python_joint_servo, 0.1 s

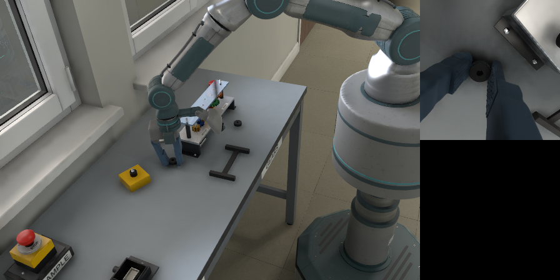R joints -49 61 75 0 46 -85, 460 492 12, -3 -3 -100, -73 -69 5, 26. Torso joints 170. Base. Camera -342 1108 858, 57 -55 -61, -73 -68 -8
arm.servo_j([-0.851, 1.070, 1.310, 0.006, 0.806, -1.482])
arm.gripper.move(0.026)
torso.move(0.170)
base.move(0.000, 0.000, 0.000)

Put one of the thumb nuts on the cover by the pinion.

arm.servo_j([-0.851, 1.061, 1.313, 0.006, 0.811, -1.482])
arm.gripper.move(0.018)
